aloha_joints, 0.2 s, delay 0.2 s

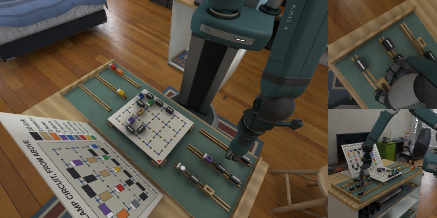R joints -26 47 104 29 30, 458 231 94, -60 4 -80, 80 -5 -60, 11, tips 19 52 120, 23 79 99, 5 79 104. Torso joints 716. Base. Camera 785 68 599, -53 -20 -83, -43 90 5
[-0.460, 0.827, 1.809, 0.502, 0.527, 0.12, 0.019, 0.052, 0.120, 0.023, 0.079, 0.099, 0.005, 0.079, 0.104, 0.716, 0.000, 0.000, 0.000]

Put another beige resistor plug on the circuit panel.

[-0.405, 0.797, 1.833, 0.513, 0.315, 0.00, 0.021, 0.059, 0.116, 0.023, 0.077, 0.099, 0.005, 0.078, 0.104, 0.716, 0.000, 0.000, 0.000]
